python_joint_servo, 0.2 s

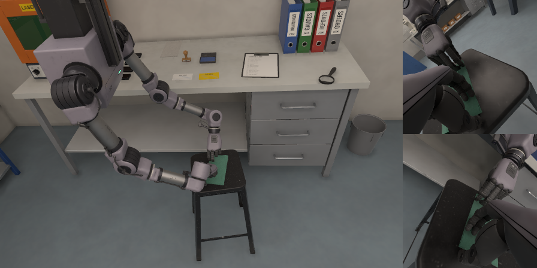R joints 8 -2 55 -142 60 83, 400 -51 665, 0 -2 -100, 21 98 -2, 37, tips 15 20 124, 23 72 124, 5 72 124, -11 40 66, -27 38 59. L joints 18 4 41 -137 69 65, 424 115 665, 0 2 -100, 7 100 2, 37, tips 15 -20 124, 23 -72 125, 5 -73 124, -11 -40 66, -27 -38 59. Torso joints 509. Base. Camera 521 -919 1773, -10 74 -67, 99 5 -9
right.servo_j([0.134, -0.041, 0.957, -2.470, 1.052, 1.454])
right.gripper.move(0.037)
right.move_thumb(0.015, 0.020, 0.124)
right.move_index(0.023, 0.072, 0.124)
right.move_middle(0.005, 0.072, 0.124)
right.move_ring(-0.011, 0.040, 0.066)
right.move_little(-0.027, 0.038, 0.059)
left.servo_j([0.315, 0.065, 0.710, -2.398, 1.211, 1.140])
left.gripper.move(0.037)
left.move_thumb(0.015, -0.020, 0.124)
left.move_index(0.023, -0.072, 0.125)
left.move_middle(0.005, -0.073, 0.124)
left.move_ring(-0.011, -0.040, 0.066)
left.move_little(-0.027, -0.038, 0.059)
torso.move(0.509)
base.move(0.000, 0.000, 0.000)

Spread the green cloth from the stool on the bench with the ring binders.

right.servo_j([0.134, -0.039, 0.949, -2.477, 1.044, 1.454])
right.gripper.move(0.040)
right.move_index(0.023, 0.075, 0.126)
right.move_middle(0.005, 0.074, 0.125)
right.move_little(-0.027, 0.038, 0.060)
left.servo_j([0.315, 0.065, 0.701, -2.405, 1.198, 1.137])
left.gripper.move(0.040)
left.move_index(0.023, -0.074, 0.125)
left.move_middle(0.005, -0.074, 0.125)
left.move_ring(-0.011, -0.040, 0.065)
left.move_little(-0.027, -0.038, 0.060)
torso.move(0.507)
